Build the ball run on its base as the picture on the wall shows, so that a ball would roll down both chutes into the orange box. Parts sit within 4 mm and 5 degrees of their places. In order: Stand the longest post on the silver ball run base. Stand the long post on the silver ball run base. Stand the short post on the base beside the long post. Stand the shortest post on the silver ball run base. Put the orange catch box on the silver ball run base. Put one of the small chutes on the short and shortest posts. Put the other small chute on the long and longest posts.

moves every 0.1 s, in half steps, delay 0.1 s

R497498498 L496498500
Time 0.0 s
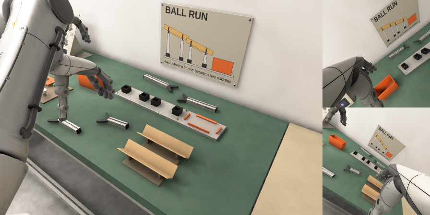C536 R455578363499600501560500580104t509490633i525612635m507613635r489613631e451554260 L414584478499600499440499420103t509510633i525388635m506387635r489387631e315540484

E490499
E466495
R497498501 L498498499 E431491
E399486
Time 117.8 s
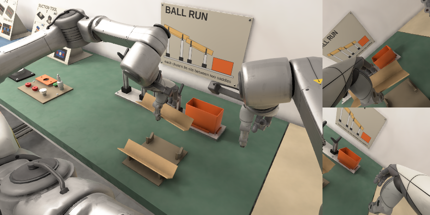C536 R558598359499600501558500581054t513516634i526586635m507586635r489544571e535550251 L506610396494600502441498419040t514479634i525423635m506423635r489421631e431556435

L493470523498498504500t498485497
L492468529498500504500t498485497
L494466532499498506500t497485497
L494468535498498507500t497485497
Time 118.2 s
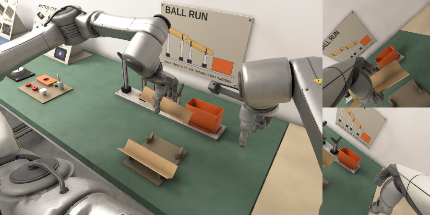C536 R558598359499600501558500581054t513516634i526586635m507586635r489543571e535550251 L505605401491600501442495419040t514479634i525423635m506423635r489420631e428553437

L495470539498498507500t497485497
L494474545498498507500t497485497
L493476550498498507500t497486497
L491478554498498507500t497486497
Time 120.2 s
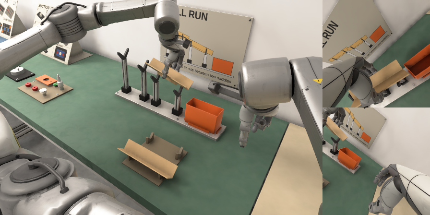C536 R558598359499600501558500581054t513516634i526586635m507586635r489543571e535550251 L511601445474596495448481417040t514479634i525423635m506423635r489420631e424554441

Lt494486497i500507499
Lt494486497
L497498500t494486497
L497502500t494486497m500503499
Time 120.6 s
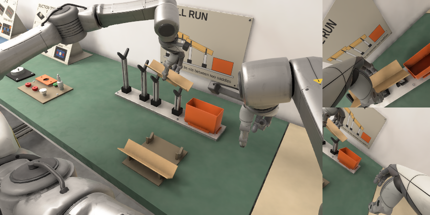C536 R558598358499600501558500581054t513516634i526586635m507586635r489544571e535550251 L511602445474596495448482417040t514479634i525423635m506423635r489420631e424555441

L496506498t494486497
L496510498498500501500t494486497
L494512499t494486497
L494514499497498500500t494486497
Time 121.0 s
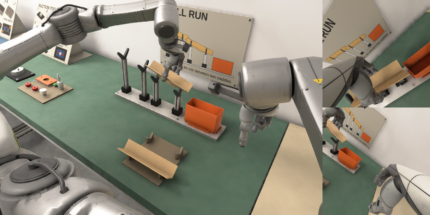C536 R558598359499600501558500581054t513516634i526586635m507586635r489543571e535550251 L511604445474596494448481417040t514479634i526423635m506423635r489420631e424555441

L496514498497498500500t494486497
L497514500t494486497
L497512500t494486497
L497510500t494486497
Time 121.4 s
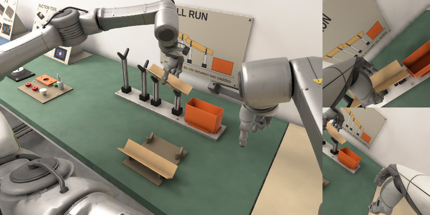C536 R558598359499600501558500581054t513516634i526586635m507586635r489544571e535550251 L510607445474596493449480416040t514479634i526423635m506423635r489420631e424557442

L497508500t494486497
Lt494486497
Lt494486497
Lt494486497
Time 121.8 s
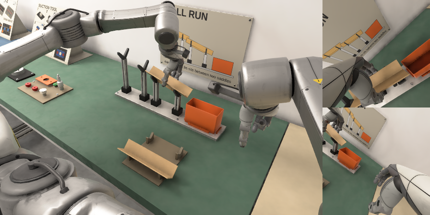C536 R558598359499600501558500581054t513516634i526586635m507586635r489543571e535550251 L510609445474596493449480417040t514479634i526423635m506423635r489420631e424558442

Lt494486497
Lt494486497
Lt494486497
Lt494486497
L494498499t494486497
Lt494486497
Lt494486497
Lt494486497
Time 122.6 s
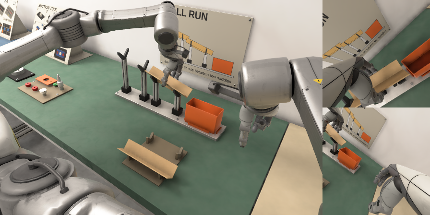C536 R558598359499600501558500581054t513516634i526586635m507586635r489543571e535550251 L510609445474596493449480417040t514479634i526423635m506423635r489420631e423558442

Lt494486497
Lt497493499i500504500m500502500r500501500
Lt500501500i500501500m500501500r500501500
Li500499500m500499500r500499500
hold
Lt500499500i500499500m500498500r500498500
Lt500501500i500499500m500498500r500498500
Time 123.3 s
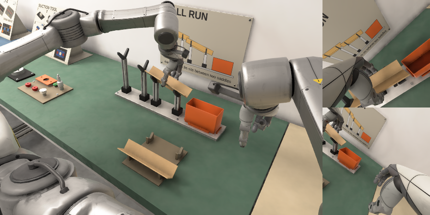C536 R558598359499600501558500581054t513516634i526586635m507586635r489544571e535550251 L510609445474596493449480417044t513481634i526421635m506422635r489420631e424558442

Lt499504500i500494500m500495500r500495500
Lt499508500i499488500m500491500r500492500
Lt498510500i499487500m500488500r500489500
Lt498510500i499489500m500488501r500489500
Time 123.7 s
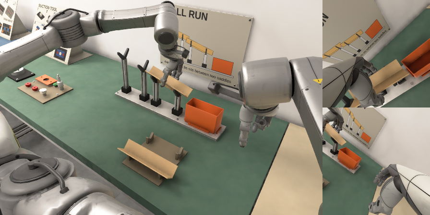C536 R558598359499600501558500581054t513516634i526586635m507586635r489543571e535550251 L510609445474596493449480417057t512487634i525412636m506414635r489413631e424558442

Lt498510500i500490500m500488501r500489500
Lt498510500i500491500m500489500r500490500
Lt499506500
Li500497500
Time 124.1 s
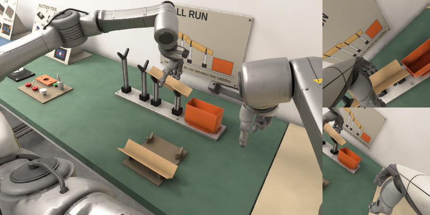C536 R558598359499600501558500581054t513516634i526586635m507586635r489544571e535550251 L510609445474596493449480417084t510500634i525399636m506399635r489399631e424558442

hold
hold
L502480499
L504460499
L505444496
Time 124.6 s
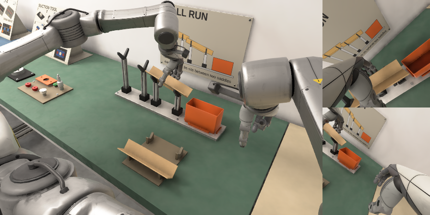C536 R558598359499600500558500581054t513516634i526586635m507586635r489543571e535550251 L510608445474596493449480417087t510501634i525397636m506397635r489397631e424558442

L500440490e511480484
L493446480500502500500
L487458470499502498500
L478472451499500496500
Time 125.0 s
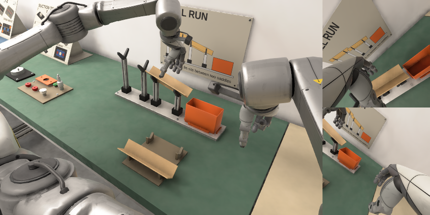C536 R558598358499600501558500581054t513516634i526586635m507586635r489544571e535550251 L511597443474596493448480417087t510501634i525397636m506397635r489397631e425553440

L472482431498500494500
L470490417495502494500
L470494412495502494500
L470502412495500494500
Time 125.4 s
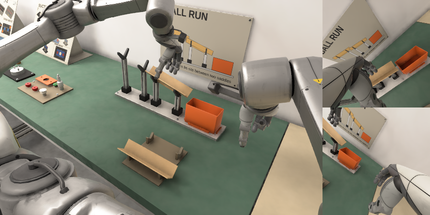C536 R558598359499600501558500581054t513516634i526586635m507586635r489543571e535550251 L507593430478597492447481417087t510501634i525397636m506397635r489397631e422550441

L474508414495500494500e504494495
L477516414494500495500e507488490
L480524412495502496500
L482532411494502495500
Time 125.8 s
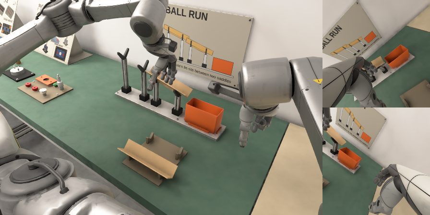C536 R558598359499600500558500581054t513516634i526586635m507586635r489544571e535550251 L502594412483598489446481418087t510501634i525397636m506397635r489397631e421548441

L483538412495500494500
L483540418495500494500
L483542422496502495500
L482540431496502495500
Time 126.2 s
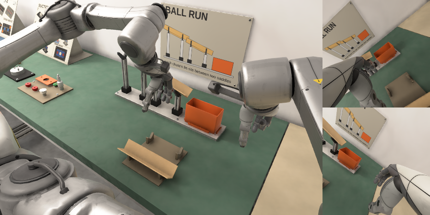C536 R558598359499600500558500581054t513516634i526586635m507586635r489543571e535550251 L499602394487598486444481419087t510501634i525397636m506397635r489397631e426550438

L481540439496500495500
L480542447496500495500
L480544450
L482546456
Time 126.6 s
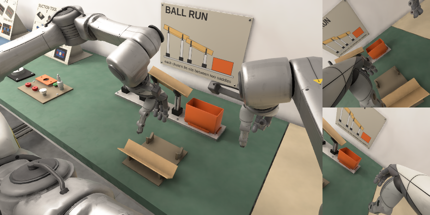C536 R558598359499600501558500581054t513516634i526586635m507586635r489544571e535550251 L496611381490598485443482420087t510501634i525397636m506397635r489397631e431554435

L484546462499500498500
L486542468498500497500
L487536473
L491520484
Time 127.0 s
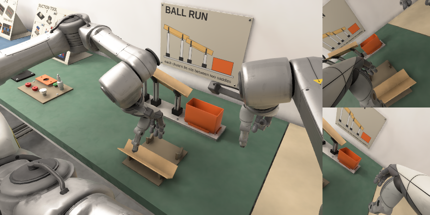C536 R558598358499600501558500581054t513516634i526586635m507586635r489543571e535550251 L493621373491598484443482420087t510501634i525397636m506397635r489397631e435559432

L495506494
hold
hold
L499504498
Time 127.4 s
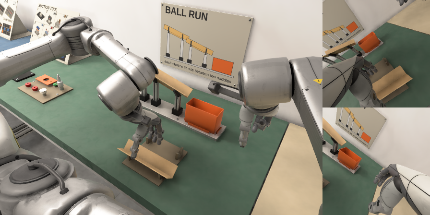C536 R558598359499600501558500581054t513516634i526586635m507586635r489544571e535550251 L492624371492598483443482420087t510501634i525397636m506397635r489397631e436561431

L499512496
L500518493499500498500
L500520493
L498524494
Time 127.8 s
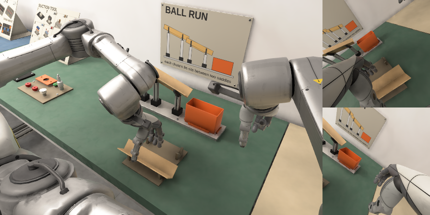C536 R558598359499600501558500581054t513516634i526586635m507586635r489544571e535550251 L492627370492598483443481420087t510501634i525397636m506397635r489397631e436562431

L496526495e506526498
L495524494
L495522494
L496518495
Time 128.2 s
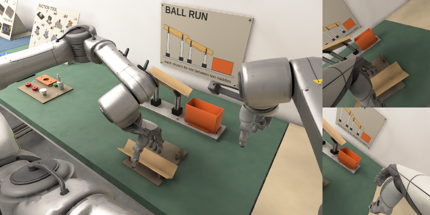C536 R558598359499600501558500581054t513516634i526586635m507586635r489544571e535551251 L492632369492598483443481420087t510501634i525397636m506397635r489397631e437566430

L495516496
L496508498
hold
hold
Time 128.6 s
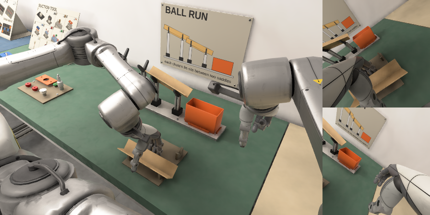C536 R558598359499600501558500581054t513516634i526586635m507586635r489543571e535551251 L492635368492598483443481420087t510501634i525397636m506397635r489397631e438568430

L498500501t500499500i500501500m500502500r500502500
Lt501496500i500504500m500505500r500505500
Li500504500m500505500
Lt501496500i500504500m500505500r500505500
Lt501496500i500504500m500505500r500505500
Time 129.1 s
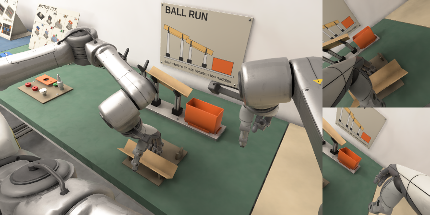C536 R558598359499600501558500581054t513516634i526586635m507586635r489543571e535551251 L492635368492598483443481420079t511497634i525401636m506402635r489402631e438568430

Lt501496500i500504500m500505500r500505500
Lt501496500i500504500m500505500r500505500
Lt501496500i500504500m500505500r500505500
Lt501496500i500504500m500505500r500505500
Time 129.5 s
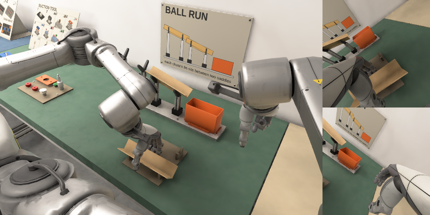C536 R558598359499600501558500581054t513516634i526586635m507586635r489543571e535551251 L492635368492598483443481420069t512492634i525406636m506408635r489408631e438568430

Lt501496500i500505500m500505500r500505500
Lt501496500i500505500m500505500r500505500
Lt501495500i500505500m500505500r500505500
Lt501495500i500505500m500505500r500505500
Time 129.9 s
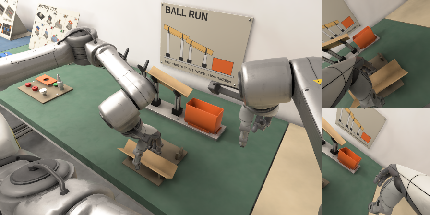C536 R558598359499600501558500581054t513516634i526586635m507586635r489543571e535551251 L492635368492598483443481420058t512488634i525412636m506414635r489414631e438568430

Lt501496500i500505500m500505500r500505500
Lt501496500i500505500m500505500r500505500
Lt501496500i500505500m500505500r500505500
Lt501496500i500506500m500505500r500499500
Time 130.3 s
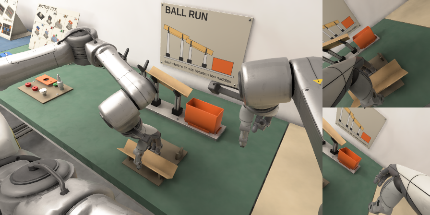C536 R558598359499600501558500581054t513516634i526586635m507586635r489543571e535551251 L492635368492598483443481420046t513482634i525418636m506421635r489420631e438568430

Lt501496500i500506500m500505500r500498500
Lt500500501i500501500m500505500
L497496500t500497500i500502500m500500499r500501500
L496490501t501491499i499504499m500501499
